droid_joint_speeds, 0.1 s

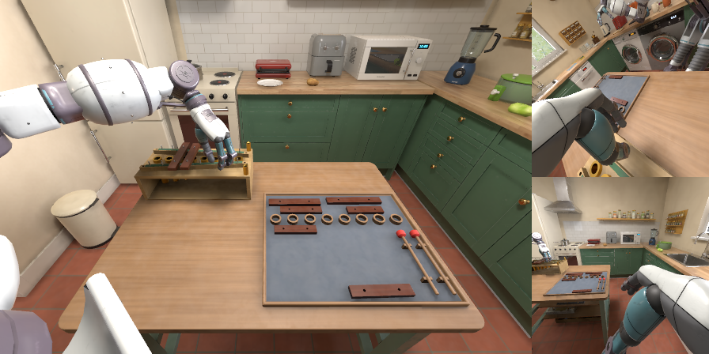R joints 14 58 64 111 117 -102 3, 401 -551 1152, -8 55 -83, 92 36 15, 119, tips 21 -13 152, 30 130 154, 6 130 155. L joints 141 90 -110 98 125 -82 -78, 550 551 988, 1 1 -100, -12 99 1, 31, tips 21 -32 153, 34 -84 155, 9 -84 154. Torso joints 406. Base. Head 40 38. Camera 212 56 1370, 60 51 -61, 65 -76 0

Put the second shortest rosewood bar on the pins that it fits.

[0.00, 0.00, 0.00, -0.01, 0.00, 0.00, 0.00, 0.00, 0.000, 0.000, 0.000, 0.000, 0.000, 0.000, 0.000, 0.000, 0.000, 0.14, -0.33, -0.33, 0.18, 0.10, 0.02, -0.27, 0.73, 0.000, 0.000, 0.000, 0.000, 0.000, 0.000, 0.000, 0.000, 0.000, 0.000, 0.000, 0.000, 0.00, 0.00, 0.00]
